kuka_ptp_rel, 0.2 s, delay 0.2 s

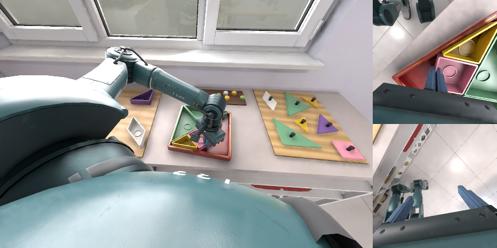R joints 49 91 -19 125 -71 114 -142, 287 -385 310, 0 0 -100, 0 -100 0, 110. L joints 78 48 -102 117 -107 76 55, 372 177 39, 0 0 -100, 29 96 0, 2. Torso joints 342. Base. Head 40 50. Camera 88 49 525, 49 41 -77, 64 -77 0

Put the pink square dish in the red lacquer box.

R: PTP_REL {A1 -0.01, A2 0.06, A3 -0.02, A4 0.01, A5 0.02, A6 -0.05, A7 -0.03}
L: GRIP(17.1)
